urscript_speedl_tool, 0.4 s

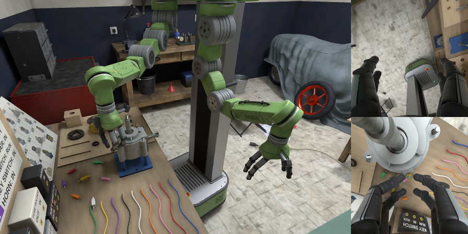R -236 484 595, 0 100 0, 76 0 -65, 17, tips 19 -17 147, 18 16 147, -18 16 146, -18 -15 146. L 340 575 535, 0 100 0, -100 0 -3, 126, tips 18 74 147, 18 -74 147, -18 -74 147, -18 74 147. Base. Camera 645, 0 52 85, 100 1 0

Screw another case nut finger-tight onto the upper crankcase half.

speedl(in_tool([0.013, 0.032, 0.001, 0.00, 0.02, -1.95]), a=5) # right
rq_move(222) # right
set_thumb([0.000, 0.005, -0.001]) # right
set_index([0.000, 0.000, 0.000]) # right
set_middle([0.000, 0.000, 0.000]) # right
set_ring([0.000, 0.000, 0.000]) # right
speedl(in_tool([0.000, 0.000, 0.000, 0.00, 0.00, 0.00]), a=5) # left
rq_move(0) # left
set_thumb([0.000, 0.000, 0.000]) # left
set_index([0.000, 0.000, 0.000]) # left
set_middle([0.000, 0.000, 0.000]) # left
set_ring([0.000, 0.000, 0.000]) # left
set_base([0.000, 0.000, 0.000])
